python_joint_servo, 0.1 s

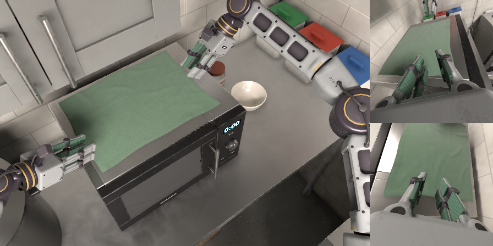R joints -62 142 61 46 152 -84 103, 744 -302 365, 15 63 -76, 99 -15 7, 33. L joints 125 45 -123 87 -9 44 -68, 680 91 360, 24 -86 -44, -96 -27 1, 30. Torso joints 375. Camera 158 106 1081, 49 -31 -81, -57 -82 -3
right.servo_j([-1.074, 2.484, 1.066, 0.807, 2.649, -1.472, 1.789])
right.gripper.move(0.033)
left.servo_j([2.182, 0.783, -2.153, 1.513, -0.150, 0.775, -1.193])
left.gripper.move(0.030)
torso.move(0.375)

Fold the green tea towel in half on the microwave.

right.servo_j([-1.107, 2.505, 1.065, 0.761, 2.677, -1.418, 1.870])
right.gripper.move(0.030)
left.servo_j([2.087, 0.677, -2.119, 1.303, -0.103, 0.842, -1.250])
left.gripper.move(0.027)
torso.move(0.374)
